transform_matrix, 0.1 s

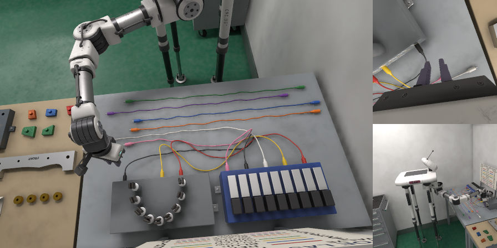R 806 -208 97, 14 -3 -99, -14 -99 0, 22. Base. Camera 945 106 824, -38 -10 -92, -10 99 -6
matrix: 0.980 -0.143 0.142 0.806 -0.141 -0.990 -0.025 -0.208 0.144 0.005 -0.990 0.097; gripper: 0.022
base: 0.000 0.000 0.000

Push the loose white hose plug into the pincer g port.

matrix: 0.915 -0.378 0.138 0.787 -0.373 -0.926 -0.065 -0.229 0.152 0.008 -0.988 0.095
